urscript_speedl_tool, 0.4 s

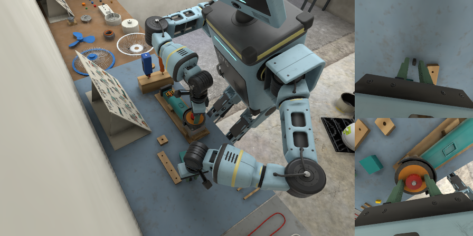R 100 746 559, 0 100 0, -11 0 99, 53. L 80 837 308, 0 100 -1, -96 0 -29, 25. Base. Camera 861, 2 81 59, 100 -3 0

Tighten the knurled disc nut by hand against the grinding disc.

speedl(in_tool([0.000, -0.001, -0.018, 0.00, 0.00, -0.15]), a=5) # right
rq_move(141) # right
speedl(in_tool([0.000, 0.000, 0.000, 0.00, 0.00, 0.00]), a=5) # left
rq_move(197) # left
set_base([0.000, 0.000, 0.000])
